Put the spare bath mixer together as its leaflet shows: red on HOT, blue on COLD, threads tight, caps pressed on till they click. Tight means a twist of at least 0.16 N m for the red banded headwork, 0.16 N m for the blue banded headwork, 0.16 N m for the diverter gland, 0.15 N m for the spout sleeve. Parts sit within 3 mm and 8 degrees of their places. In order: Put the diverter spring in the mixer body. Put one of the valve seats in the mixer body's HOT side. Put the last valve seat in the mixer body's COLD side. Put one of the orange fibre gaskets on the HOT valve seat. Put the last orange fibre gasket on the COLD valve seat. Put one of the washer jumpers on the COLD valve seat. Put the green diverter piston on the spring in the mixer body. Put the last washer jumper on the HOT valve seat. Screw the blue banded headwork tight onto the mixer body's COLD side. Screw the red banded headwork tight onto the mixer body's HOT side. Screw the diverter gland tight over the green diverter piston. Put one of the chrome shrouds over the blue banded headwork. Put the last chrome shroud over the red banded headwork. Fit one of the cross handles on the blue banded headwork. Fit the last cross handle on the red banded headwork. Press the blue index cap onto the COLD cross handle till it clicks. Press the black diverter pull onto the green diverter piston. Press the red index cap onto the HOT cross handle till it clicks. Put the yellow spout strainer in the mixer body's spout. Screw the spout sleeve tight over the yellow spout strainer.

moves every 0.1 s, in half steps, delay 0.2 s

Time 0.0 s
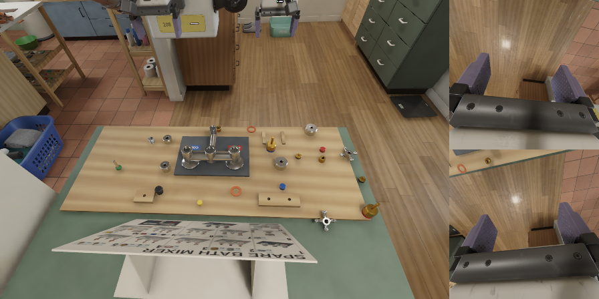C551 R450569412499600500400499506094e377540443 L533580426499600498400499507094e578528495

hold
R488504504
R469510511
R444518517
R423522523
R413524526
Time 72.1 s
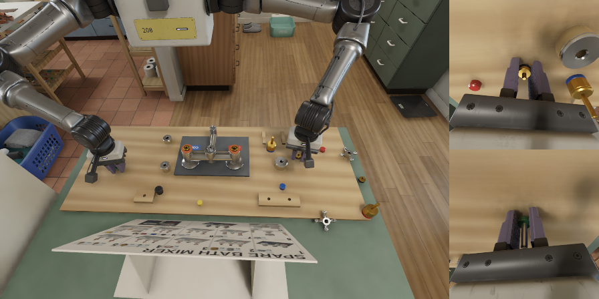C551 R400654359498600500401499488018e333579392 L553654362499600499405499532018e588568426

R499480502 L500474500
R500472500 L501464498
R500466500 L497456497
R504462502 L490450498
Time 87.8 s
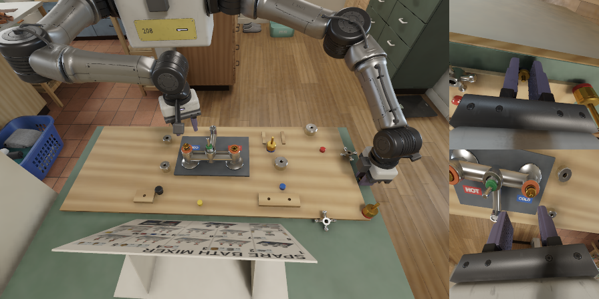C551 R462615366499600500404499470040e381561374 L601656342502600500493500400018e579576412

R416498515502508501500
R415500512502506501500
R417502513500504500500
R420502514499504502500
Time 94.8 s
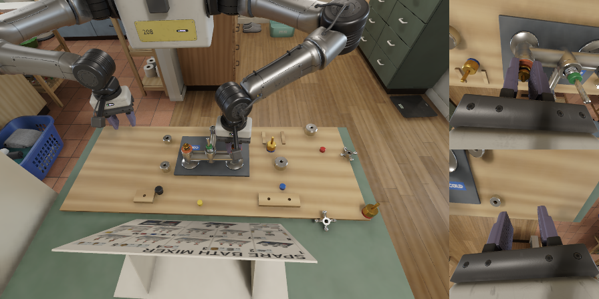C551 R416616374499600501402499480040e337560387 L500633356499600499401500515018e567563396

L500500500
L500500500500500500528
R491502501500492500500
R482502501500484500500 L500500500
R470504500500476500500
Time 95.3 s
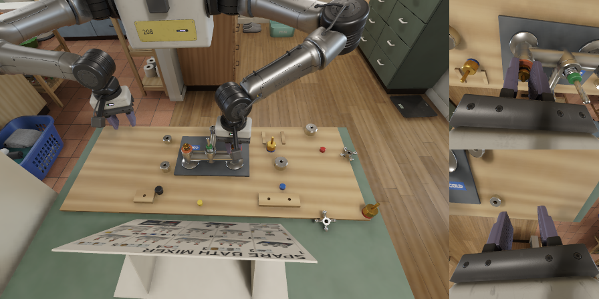C551 R416616374499600501402499480040e337560387 L500633356499600499401500515018e567564396

R462506502500470500500
R458506502500466500500
R458504502500466500500 L500498500
R458504502500466500500 L500492500
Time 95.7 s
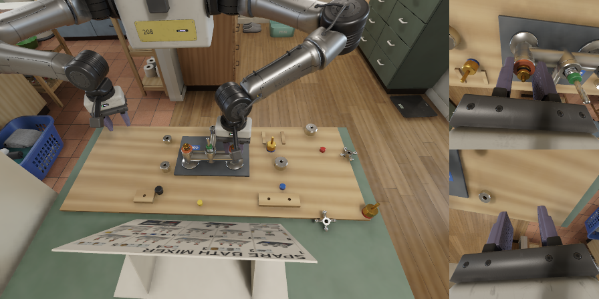C551 R410617374499600500407499463040e332560391 L500633356499600499401499515035e567564396

R460504503500466500500 L500484500
R460504503500468500500 L500472500
R462504502500470500500 L502462501
R473504502500478500500 L509462504500490500500e511478511
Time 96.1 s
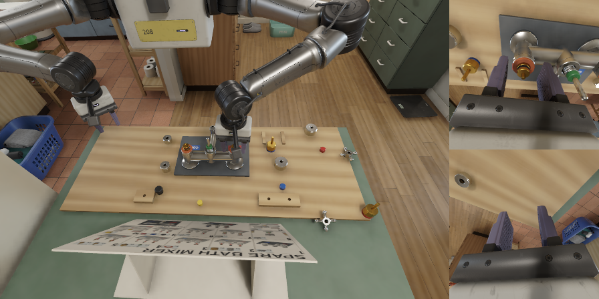C551 R401618375499600500420499440040e324561396 L500631356499600499401499515046e567563396

R484502502500486500500 L518470510500480500500e518480518
L523482512500472500500
L523490512500468500500
L521494511500466500500
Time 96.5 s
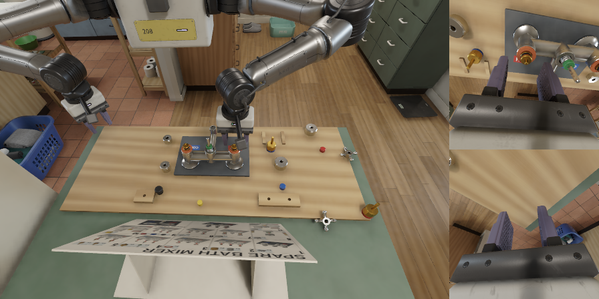C551 R394618375499600500431499428040e319561401 L502624357499600499400499508046e570559399

L521496511500464500500
L523498512500464500500
L523500512500464500500
L521502513500464500500
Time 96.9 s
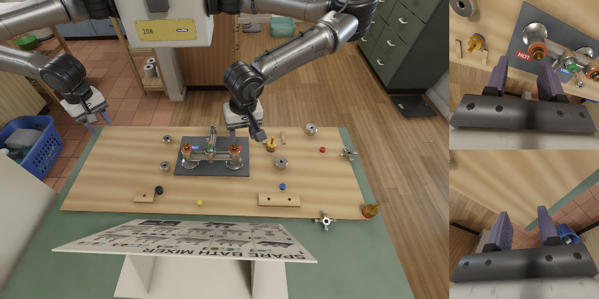C551 R394618375499600500431499427040e319561401 L507622360500600498402499482046e574559403

L521502513501466498500
L521502511503466499500e513496516
L521504511500464500500
L522506509500464500500
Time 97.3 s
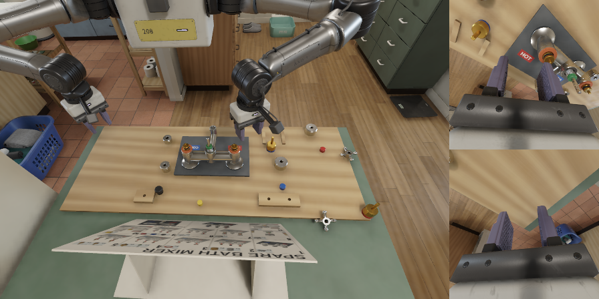C551 R394618375499600500431499427040e319561401 L512622363500600498410500457046e577560408

L522510514500466500500
L522508514500466500500
L524512514500464500500
L529514514500464500500
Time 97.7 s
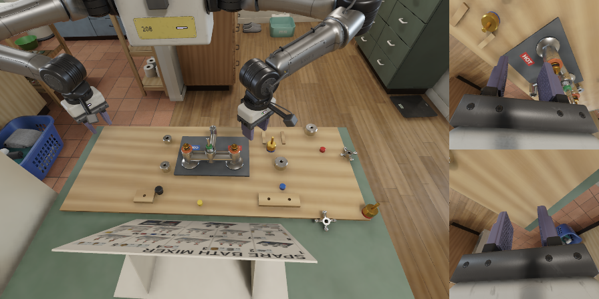C551 R394618375499600500431500427040e319560401 L517624366501600499425500434046e580560412

L531518515500466500500
L534524516500466500500
L539534521500466500500
L538552522500476500500
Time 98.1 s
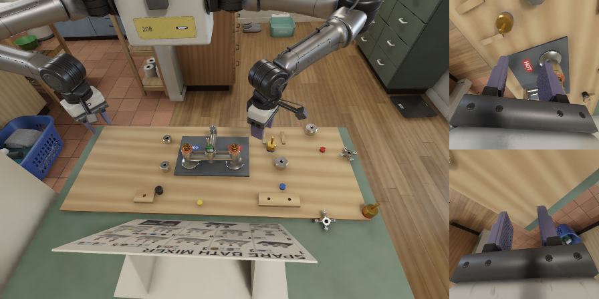C551 R394618375499600500431500427040e319560401 L523627370501600499444500417046e584562418

L535568521500490500500
L524572514
L512566507
L504556502500500500500e495512487
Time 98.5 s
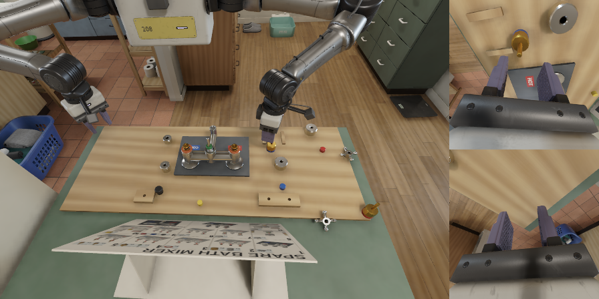C551 R394618375499600500431500427040e319560401 L531637374501600499460500408046e587565425

L500544500
L500528500
L501516503
L500508500
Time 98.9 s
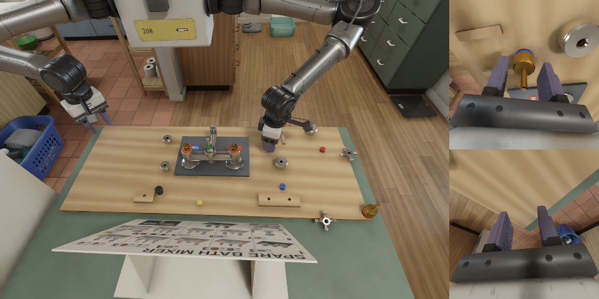C551 R394619375499600500431499427040e319561401 L532650375501600499460500408046e586569423

hold
hold
L500500500
L500500500500500500495
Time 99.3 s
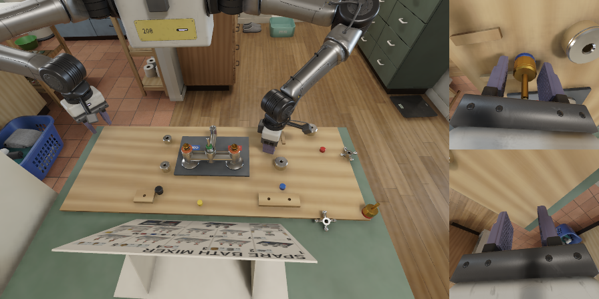C551 R394618375499600500431499427040e319561401 L532652375501600499460500408046e586569422

L503500499498500499500
L505502498
hold
L500500500500498500495
hold
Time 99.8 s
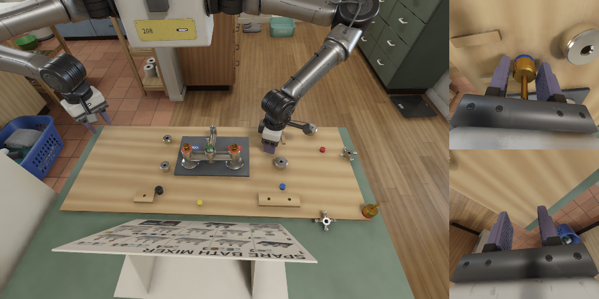C551 R394618375499600500431499427040e319561401 L533653375502600499460499408041e586569423

L500500500500500500495
hold
L500500500500500500495
hold
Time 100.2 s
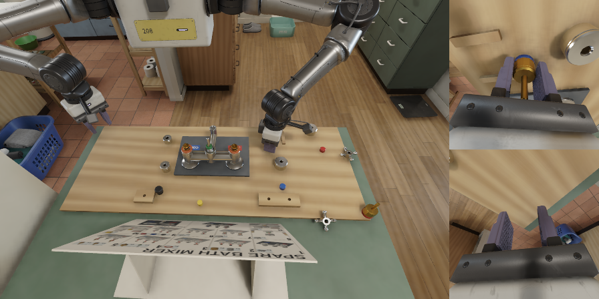C551 R394618375499600500431499427040e319561401 L533652375501600499461499408032e586569423

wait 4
L500494500
L500486500
L502478501
L503472499
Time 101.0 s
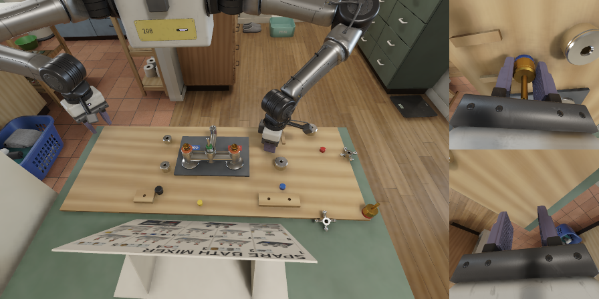C551 R394618375499600500431499427040e319561401 L533652375502600499461499408031e586569423

L501462498
L498454499
L494444500
L488436502
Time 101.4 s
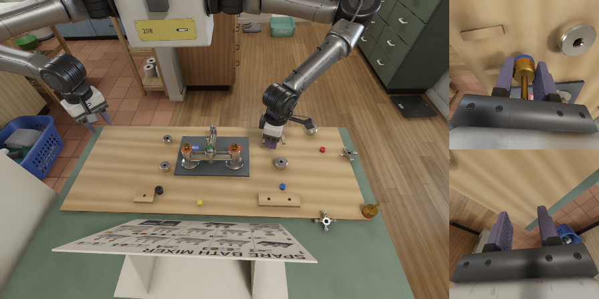C551 R394618375499600500431499427040e319561401 L533646375501600498461499408031e587568425

L478434502e500476496
L468436500
L457440495
L448446494
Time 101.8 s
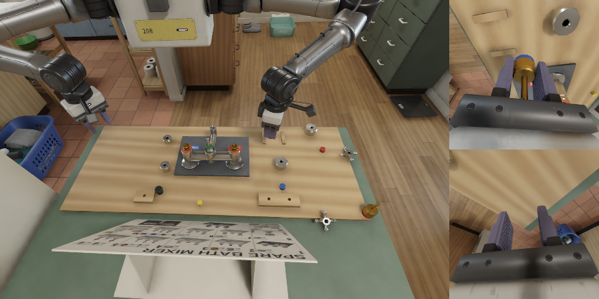C551 R394618375499600500431500427040e319561401 L531633375501600498461499408031e588564426

L440452494500498500500
L437458495
L432466496500496500500
L428474496
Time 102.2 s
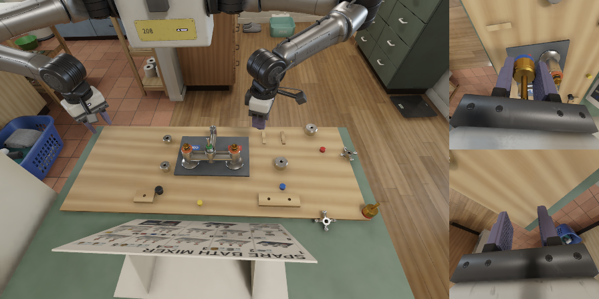C551 R394618375499600500431499427040e319561401 L520621374502600498461499408031e584560419

L426478495500498500500e455482438
L427484493500496500500e450482438
L426488491e447490439
L426494491500498500500e444494442
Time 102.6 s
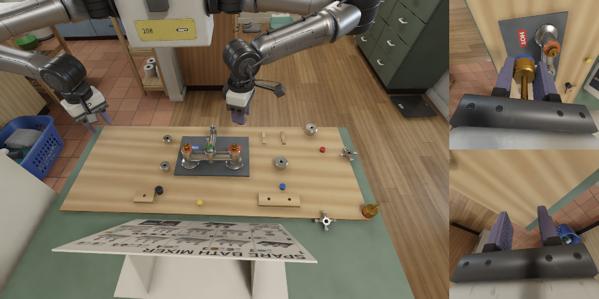C551 R394618375499600500431499427040e319561401 L504615374502600498463499407031e576557406

L428498491500498500500e443494446
L430502490500496500500e441496449
L427506487e437500450
L429512483499498502500e437506454
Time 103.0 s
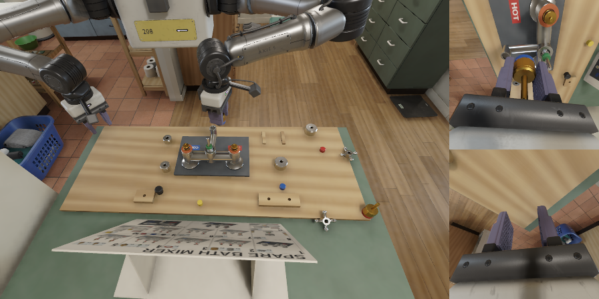C551 R394619375499600500431499427040e319561401 L488613372503600499466500406031e564555393

L433516483499498502500e439508459
L442522482
L451526482
L461526479
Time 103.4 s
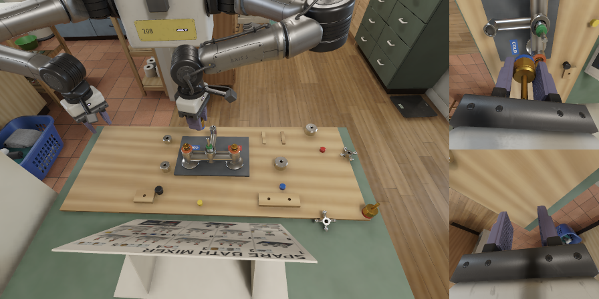C551 R394618375499600500431499427040e319561401 L473616368502600498468499405031e550555383

L474526480
L484522482
L493516486
L498510490
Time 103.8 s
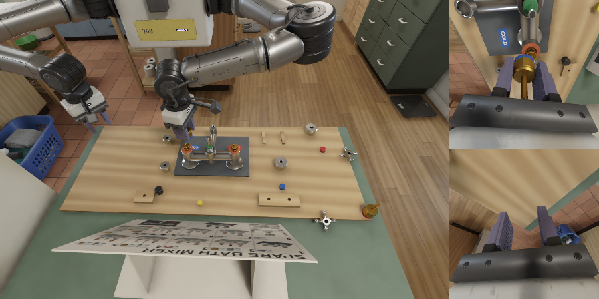C551 R394618375499600500431499427040e319561401 L464622364502600499468499405031e541559378

L498506495
L499502497
hold
hold
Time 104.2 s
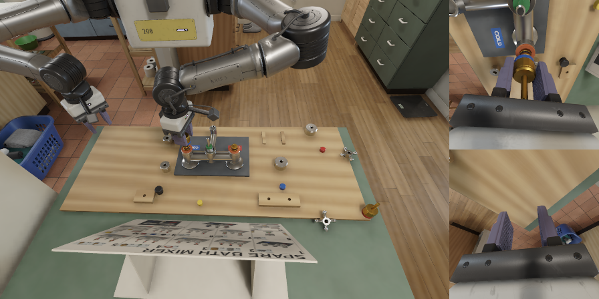C551 R394618375499600500431499427040e319561401 L463624362502600498468499405031e540561378

L500500500
L499502497502500501500
L499506497
L501506498
L501508498
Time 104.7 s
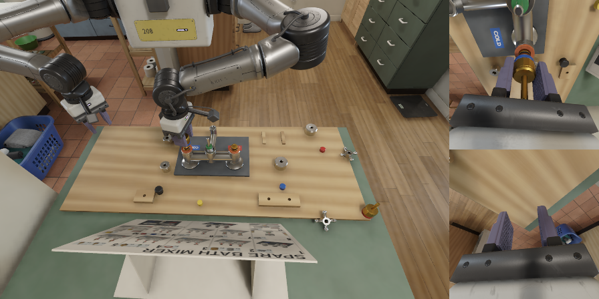C551 R394618375499600500431499427040e319561401 L463625362502600499468500405031e540561378

L501508498
L500506500
L500504500
hold
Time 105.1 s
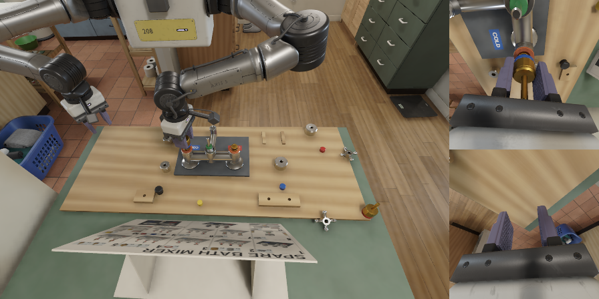C551 R394618375499600500431499427040e319561401 L463627361502600499468500405031e540562378

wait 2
L498502499
L498506499
L500508500
L500508500
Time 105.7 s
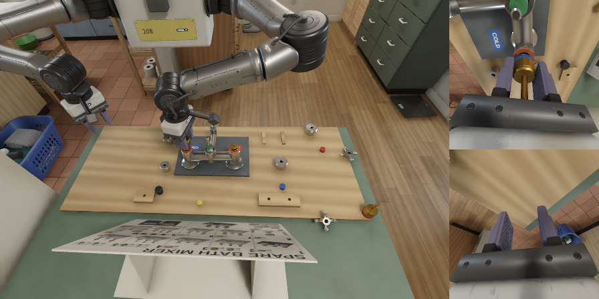C551 R394618375499600500431499427040e319561401 L463627361502600499468500405031e539563377

L500508500
L500508500
L501508498
L503510499
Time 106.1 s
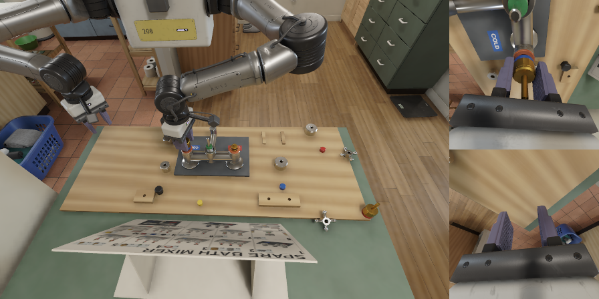C551 R394618375499600500431499427040e319561401 L463629361502600499468500405032e539564377

L503514499
hold
L503514499
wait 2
L503510499
L503508499500502500500
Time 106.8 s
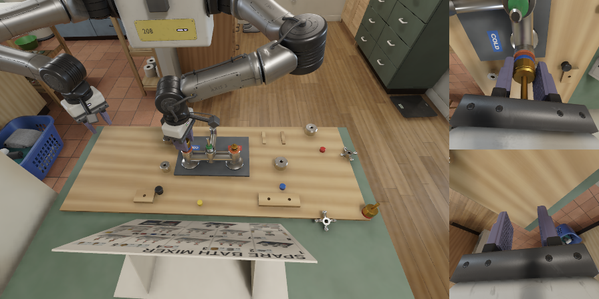C551 R394618375499600500431499427040e319561401 L463630361501600499467500405031e539565377

L503508497500514500500e498496499
L503508497500530500500
L503508497500548500500
L503508497500562500500
L503508497500568500500
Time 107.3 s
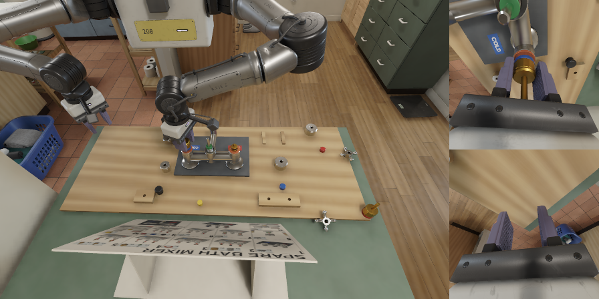C551 R394618375499600500431499427040e319561401 L463630361501600499453499412031e539564377

L502508496498570499500e496496498
L502508496498570499500e496494498
L502508496500570500500e496496498
L502508496500572500500
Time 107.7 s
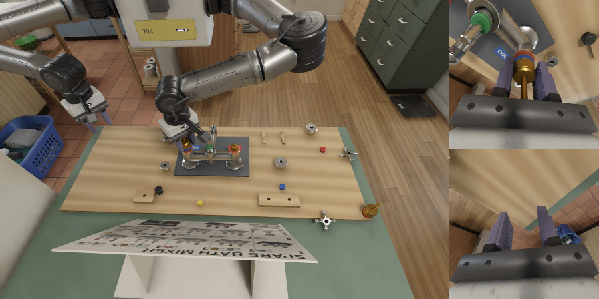C551 R394618375499600500431499427040e319561401 L463630360500600498416499445031e539563377

L502508496500572500500
L502506496498570499500
L502506496498568499500
L502506496500556500500
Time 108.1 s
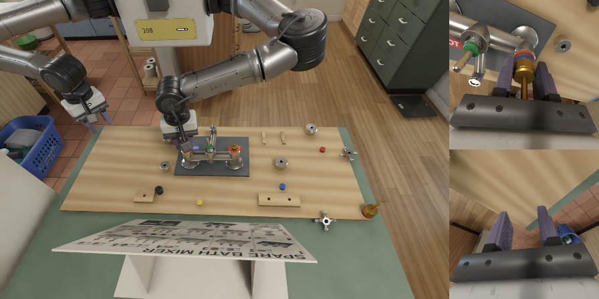C551 R394618375499600500431500427040e319561401 L462630360499600499400499495031e539562377

L502506496500540500500e498496499
L502506496500522500500
hold
hold
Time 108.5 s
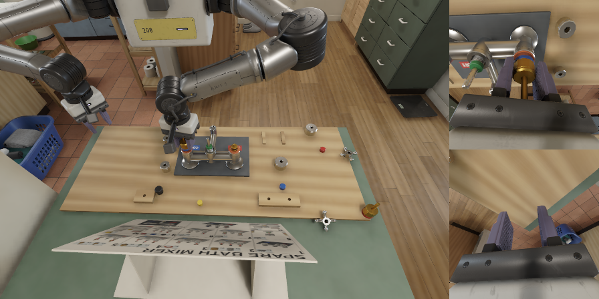C551 R394618375499600500431500427040e319560401 L462630359499600499405499531031e539561377

hold
L502506496500516500500
L501506498500536500500
L502506496498556499500
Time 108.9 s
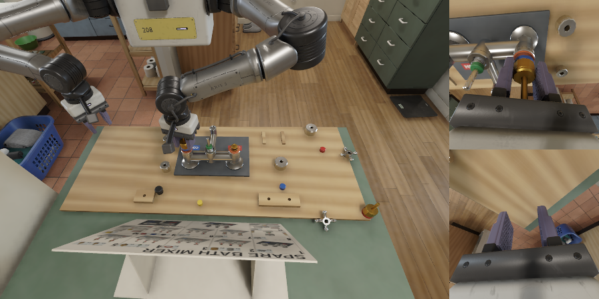C551 R394618375499600500431500427040e319560401 L462630359499600499406499533031e538561377

L502506496500570500500
L501506498500578500500
Re499500502 L501506498500580500500e496494498
L501506498500580500500e496492498
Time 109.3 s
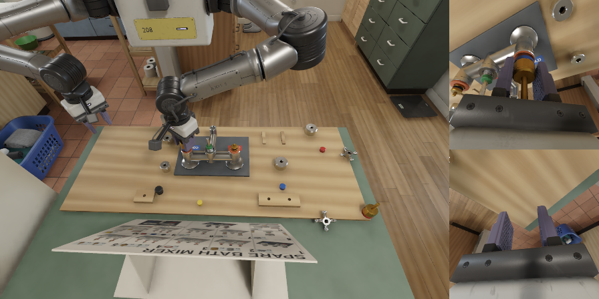C551 R394618375499600500431500427040e319560401 L461630359498600500429499570031e538561377

L501506498498578499500e496496498
L499506497498580499500e496498498
L499506497500580500500e496500498
L498506499500580500500e496500498
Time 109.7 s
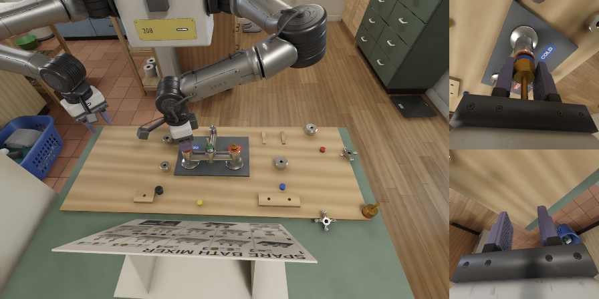C551 R394618375499600500431499427040e319560401 L460630360498600501480499598031e538560377

L498506499500580500500e496498498
L500506500499580502500
L500506500499580502500
L500506500500580500500
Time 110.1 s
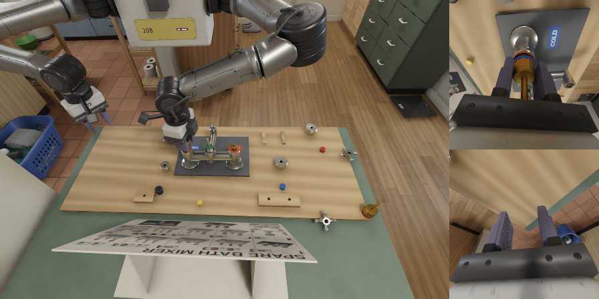C551 R394618375499600500431500427040e319560401 L460630361499600502538499592031e538559377

L500506500500580500500e498496499
L500506500500580500500e498494499
L500506500500580500500e498498499
L500506500500580500500e498500499
